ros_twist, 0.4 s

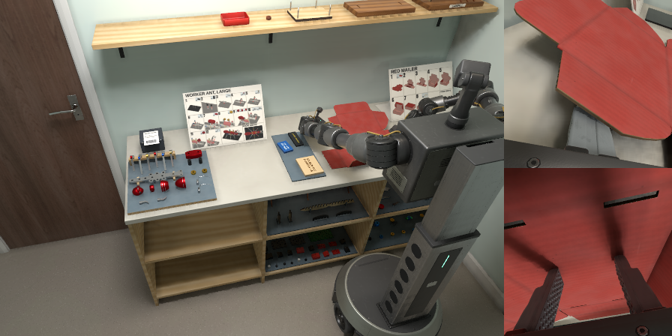R 486 -111 818, 1 58 -81, -100 1 -1, 54. L 743 83 835, 24 -91 -34, -97 -25 0, 0. Base. Camera -801 983 2037, 72 -20 -66, -27 -96 0

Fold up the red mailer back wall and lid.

right_twist: {linear: {x: 0.000, y: 0.000, z: -0.018}, angular: {x: 0.00, y: 0.00, z: 0.00}}
right_gripper: {position: 0.055}
left_twist: {linear: {x: 0.000, y: 0.000, z: 0.000}, angular: {x: 0.00, y: 0.00, z: 0.00}}
left_gripper: {position: 0.000}
cmd_vel: {linear: {x: 0.000, y: 0.000}, angular: {z: 0.000}}
